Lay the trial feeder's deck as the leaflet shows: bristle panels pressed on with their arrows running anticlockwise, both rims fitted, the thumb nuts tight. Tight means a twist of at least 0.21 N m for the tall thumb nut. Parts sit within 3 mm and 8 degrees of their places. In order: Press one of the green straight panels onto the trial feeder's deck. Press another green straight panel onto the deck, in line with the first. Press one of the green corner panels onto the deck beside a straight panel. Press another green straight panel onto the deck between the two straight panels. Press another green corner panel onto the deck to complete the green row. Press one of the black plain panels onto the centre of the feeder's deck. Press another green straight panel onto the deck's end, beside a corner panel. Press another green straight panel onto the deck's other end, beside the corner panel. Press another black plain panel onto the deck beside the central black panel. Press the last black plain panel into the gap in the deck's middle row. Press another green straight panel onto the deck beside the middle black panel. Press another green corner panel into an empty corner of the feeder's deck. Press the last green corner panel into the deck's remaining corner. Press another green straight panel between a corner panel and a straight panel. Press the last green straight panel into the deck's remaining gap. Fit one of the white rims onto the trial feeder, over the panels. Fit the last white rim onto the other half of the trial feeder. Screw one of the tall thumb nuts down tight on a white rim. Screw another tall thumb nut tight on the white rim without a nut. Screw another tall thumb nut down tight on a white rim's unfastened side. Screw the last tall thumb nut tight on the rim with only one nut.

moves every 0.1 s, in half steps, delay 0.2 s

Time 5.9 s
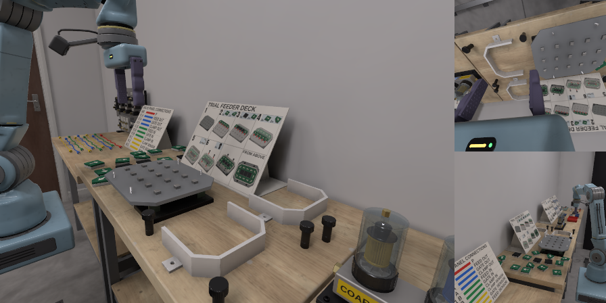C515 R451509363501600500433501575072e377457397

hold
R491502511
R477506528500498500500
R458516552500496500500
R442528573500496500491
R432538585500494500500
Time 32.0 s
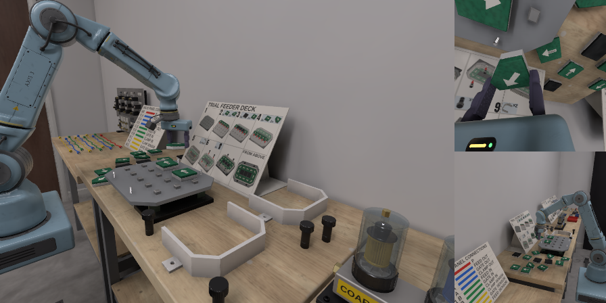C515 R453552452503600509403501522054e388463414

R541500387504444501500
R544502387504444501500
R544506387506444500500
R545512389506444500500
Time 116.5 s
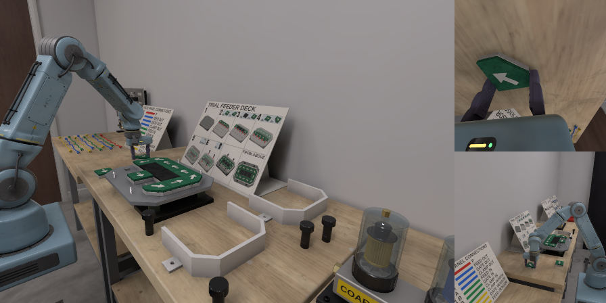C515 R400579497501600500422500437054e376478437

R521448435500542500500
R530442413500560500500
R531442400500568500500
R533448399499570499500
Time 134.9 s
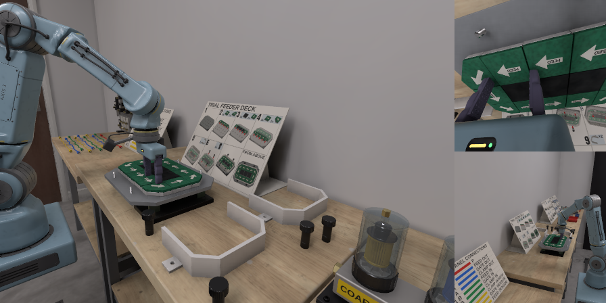C515 R448561400500600500436500576060e378470403

R499496501
R499492504
R499490504
R500488497500500500460
R502492476
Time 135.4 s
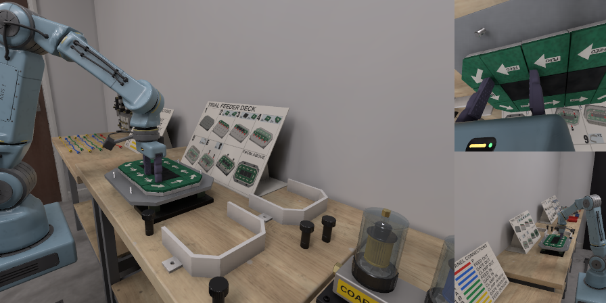C515 R448560400500600500435500576060e377469403

R503498458
R503506469
R502512490
R500520500
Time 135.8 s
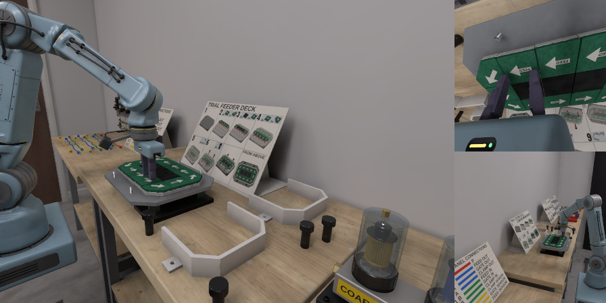C515 R448559395500600500436500577026e377469402

R500524500
R500526500
R500532500
R500534500
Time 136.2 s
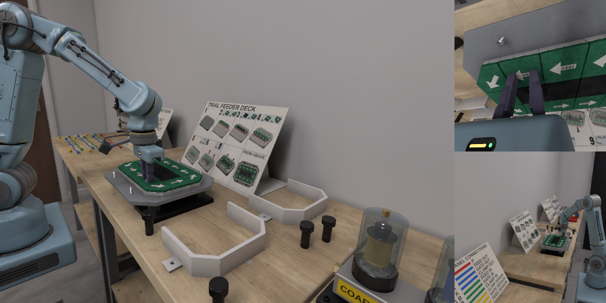C515 R449561394501600500436501576020e378470402

R500530500
R500508500
R500488500
R500484500
R500488500
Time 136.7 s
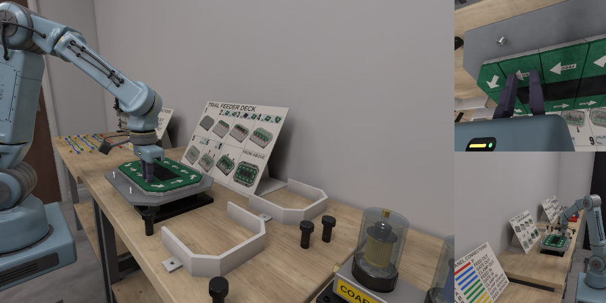C515 R449561394500600500436501576020e378470402

hold
hold
R500472500
R500448500
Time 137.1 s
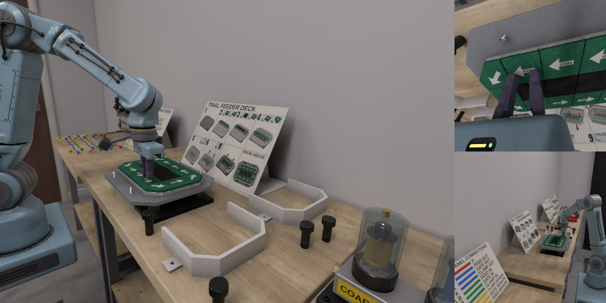C515 R449559394500600500436500576020e377469401

R499460501
R501488501
hold
hold
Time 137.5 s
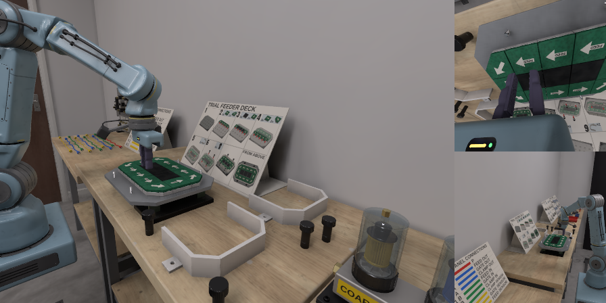C515 R448551394500600500436500577020e374468400

hold
B500496500
B500488500
B500479500
B499471500
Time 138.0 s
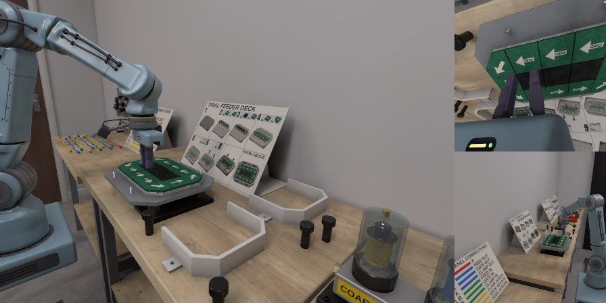C515 R449551394500600499436501576020e375469399

B499464499
B500456499
R500500500 B500450500
B499445500
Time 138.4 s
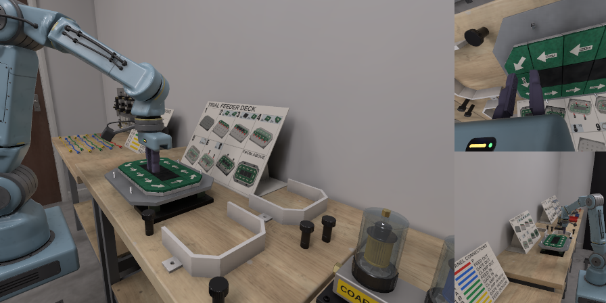C515 R458551383500600500436501577020e385469387

R500500500 B499440499
B499437499
B499434499
B500433499
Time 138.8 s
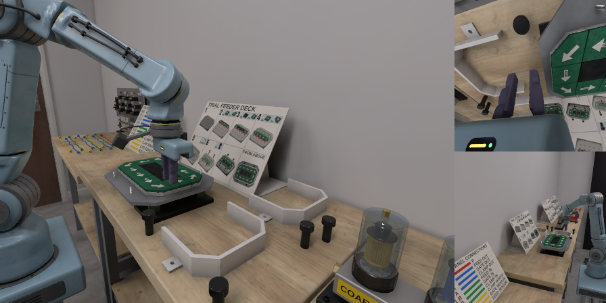C515 R472551367500600500436500577020e397468373

B500434499
B499433500
B499435500
B500439499
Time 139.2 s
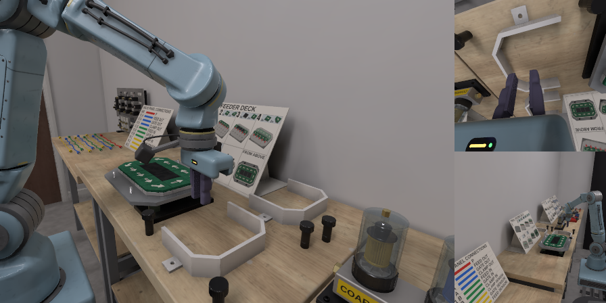C515 R492551344500600500436500577020e417468351

B500441499
B499446499
B499453500
B500460500
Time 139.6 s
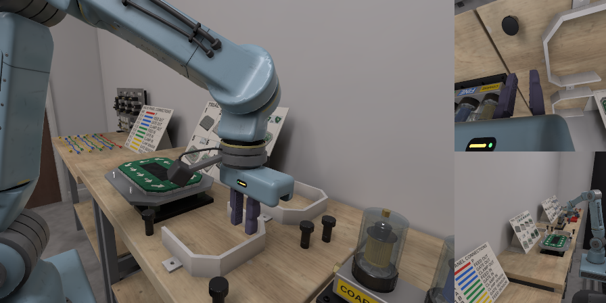C515 R510551323500600500436500577020e435468330

B500466500
B500473499
B500482500
B500490500
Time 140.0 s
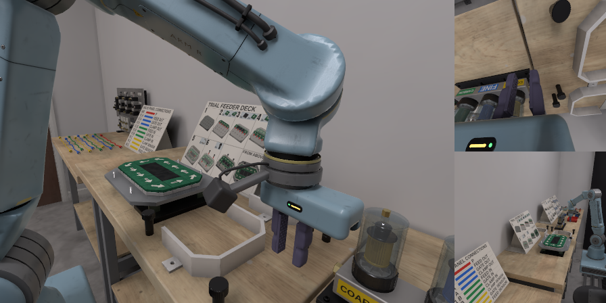C515 R522551309500600500436500577020e447468316

hold
hold
hold
hold
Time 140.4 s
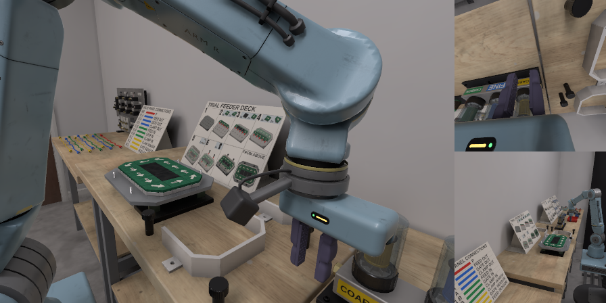C515 R526551305500600500436500577020e451468312

hold
R504484516
R511470537500500500504
R520464570
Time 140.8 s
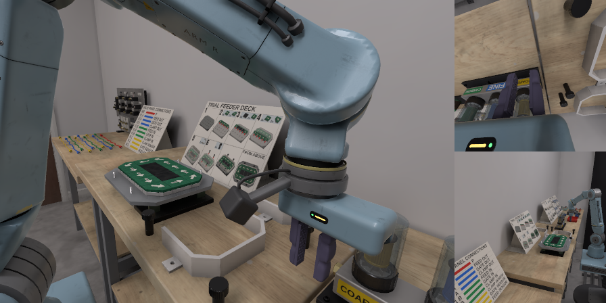C515 R525551305500600500436500577020e451468312

R531468598500498500500
R537480612
R541492614
R545506615
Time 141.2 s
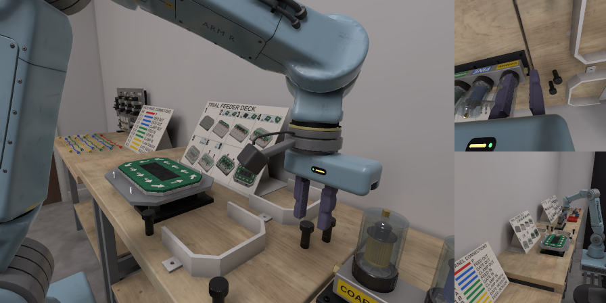C515 R531544322500600500436501576024e452469315

R545518612
R545528607500498500500
R548536607
R548546601
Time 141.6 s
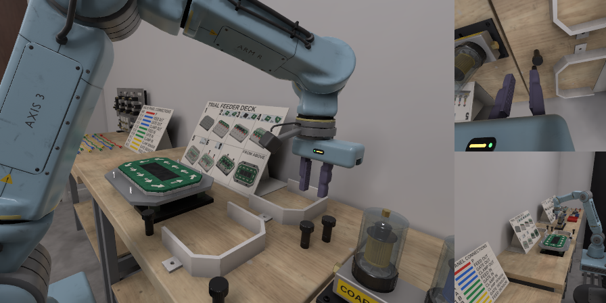C515 R540545347500600499435501576024e462474326

R548552595
R550560591
R547562586
R539554566
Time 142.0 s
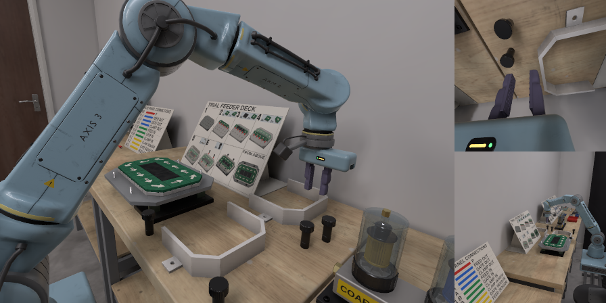C515 R551556370500600499435501576024e476484339

R528538543
R514520520
hold
hold
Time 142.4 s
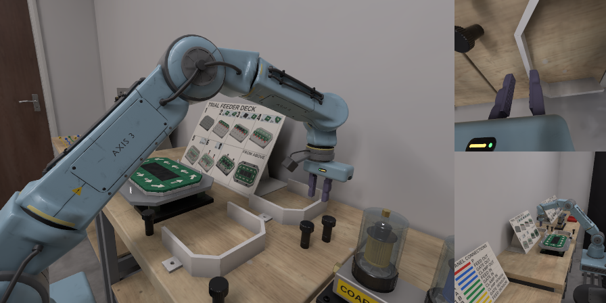C515 R558566383500600499435500576024e486496349

hold
R503508503
R506514506501500501500
R506524506
